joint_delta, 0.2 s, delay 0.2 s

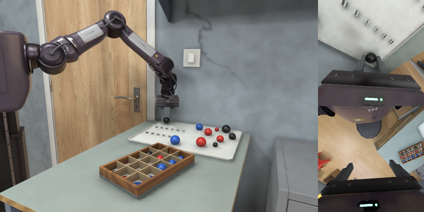R joints 158 11 -119 83 80 115 -43, 307 17 470, 0 0 -100, 0 100 0, 110. L joints 21 126 -85 85 -43 29 -135, 45 737 39, -19 7 -98, -36 -93 0, 32. Torso joints 735. Base. Camera 1013 221 336, -88 43 -21, 44 90 1

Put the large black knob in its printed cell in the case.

R500500500500500500500500 L488567582568435510516468 B500500500
